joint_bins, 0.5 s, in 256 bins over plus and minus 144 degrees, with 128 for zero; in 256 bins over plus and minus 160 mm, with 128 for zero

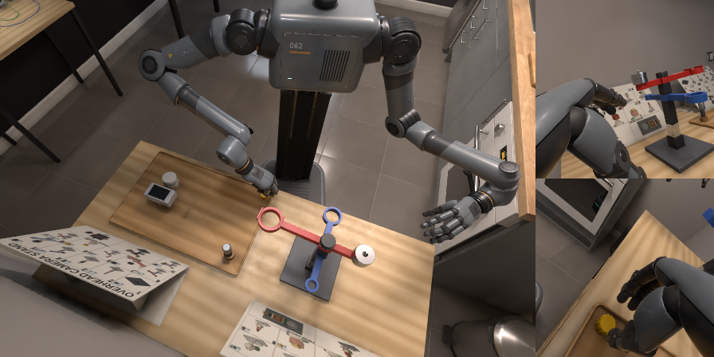R joints 9 73 -52 135 56 -38 -16, 352 -139 74, 0 0 -100, 29 96 0, 35, tips 17 21 123, 26 73 125, 6 73 124, -13 40 66. L joints 7 19 39 95 93 -96 -43, 495 353 208, 15 -73 -67, -68 41 -61, 96, tips 17 13 122, 29 -106 123, 6 -107 125, -18 -107 121. Torso joints 748. Base. Camera 842 -93 976, -51 -3 -86, -8 100 1

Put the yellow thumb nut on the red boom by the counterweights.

127 124 126 124 126 129 126 94 128 128 128 128 128 128 128 128 128 128 128 128 128 128 128 128 128 128 128 255 128 128 128 128 128 128 128 128 128 128 128 128 128 128 128 128
